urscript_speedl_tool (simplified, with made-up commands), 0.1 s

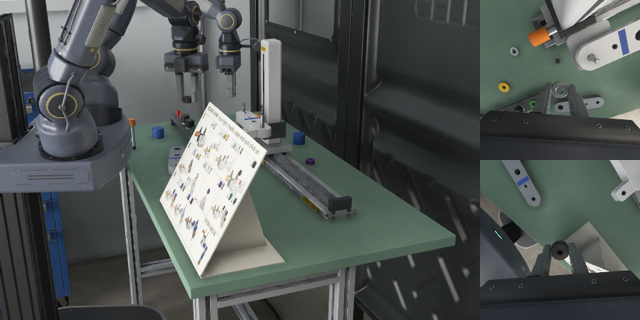R -150 402 1603, 0 100 0, 95 0 -32, 28. L -35 450 1846, 0 100 0, -18 0 -98, 27. Base. Camera 664, -1 34 94, 100 2 0

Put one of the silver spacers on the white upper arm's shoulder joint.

right: speedl(in_tool([0.000, 0.000, 0.000, 0.00, 0.00, 0.00]), a=5)
right: rq_move(216)
left: speedl(in_tool([0.127, 0.130, -0.032, 0.00, 0.00, 0.00]), a=5)
left: rq_move(219)
set_base([0.000, 0.000, 0.00])
